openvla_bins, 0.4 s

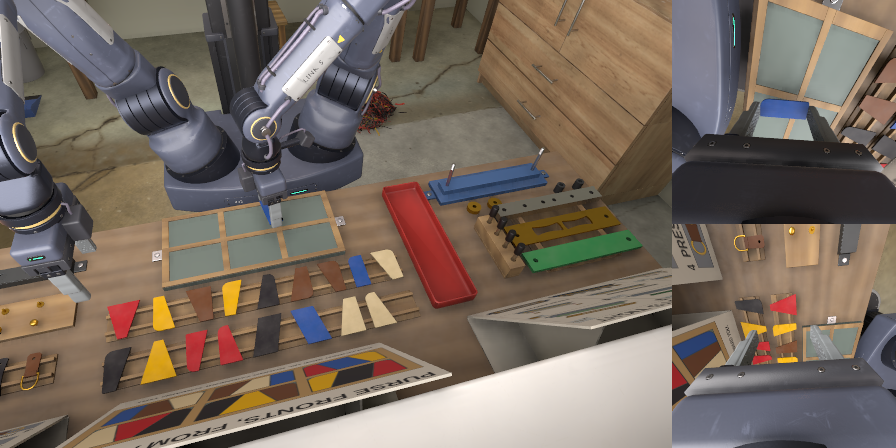R -365 65 601, -2 63 78, -26 -75 61, 75. L -133 -32 839, -2 63 77, 42 71 -57, 68. Camera 674, 2 -64 -77

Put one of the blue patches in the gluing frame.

128 128 128 128 128 128 174 119 127 138 128 146 148 151
